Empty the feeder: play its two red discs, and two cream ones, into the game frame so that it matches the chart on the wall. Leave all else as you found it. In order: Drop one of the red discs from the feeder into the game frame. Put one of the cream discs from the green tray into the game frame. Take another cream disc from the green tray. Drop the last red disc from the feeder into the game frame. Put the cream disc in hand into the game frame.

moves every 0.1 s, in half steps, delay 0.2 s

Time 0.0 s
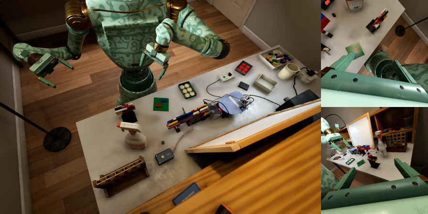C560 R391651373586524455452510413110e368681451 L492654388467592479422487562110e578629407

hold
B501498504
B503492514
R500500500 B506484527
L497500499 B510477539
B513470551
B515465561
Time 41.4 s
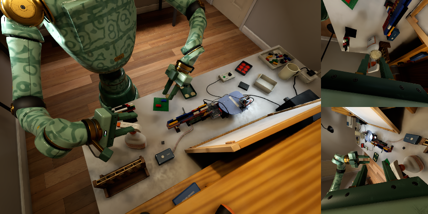C560 R483623305570556545477577440043e391624317 L512647345460578451556479420030e546607445

L446446423482492509500
L447446424482492509500
L447446424482492509500
L451452427484492509500
L455460432486494508500
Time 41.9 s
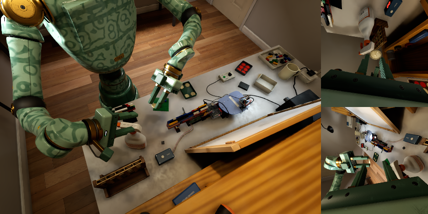C560 R483623305569556545477577440046e391624317 L497632324457565437563472428030e540606430

L464474444489496505500
L472488458493496503500
L483500475
L492506486
hold
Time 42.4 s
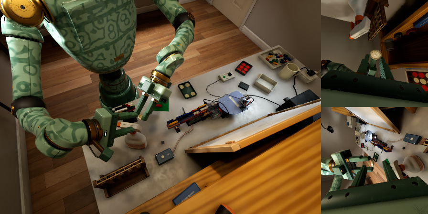C560 R483623305569556545477577440046e391624317 L486625309456556430568470433030e531606417

hold
hold
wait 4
R501500502500500500487
R503502503500500500477
R506504504
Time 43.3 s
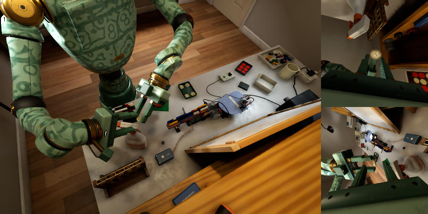C560 R483623305569556545477577440046e391624317 L486626308457556430568469433030e529606416

R507504506502500499496
R510506509
R511508511
R513510510
R513510510
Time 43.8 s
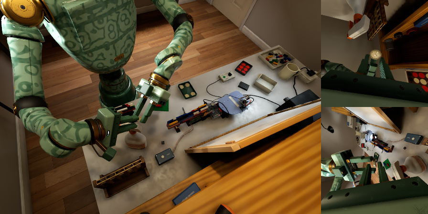C560 R485625306570555546477577441019e392625318 L486626308457556430568469433030e529606416

R509506507
R506504504
hold
R501500502
R499498503500500500481
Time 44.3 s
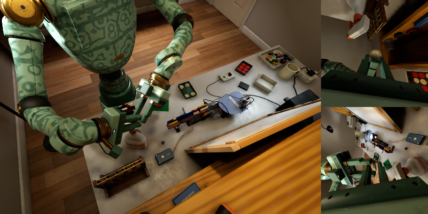C560 R487627308570555546477577441019e394626319 L486626308457556430568469433030e529606416

hold
hold
hold
hold
hold
